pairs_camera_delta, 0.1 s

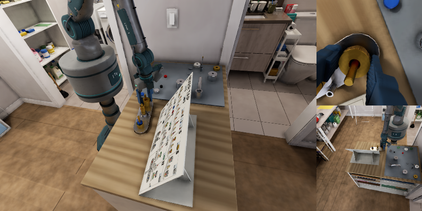R -50 -37 857, 7 71 70, 83 -43 35, 43. Base. Camera 615, -8 -71 -70

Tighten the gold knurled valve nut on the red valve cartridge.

position x=+3 y=+1 z=-1 rotation rx=+1.0 ry=+6.6 rz=+6.0 grip=-4 | base forward=+0 left=+0 turn_left=+0.0
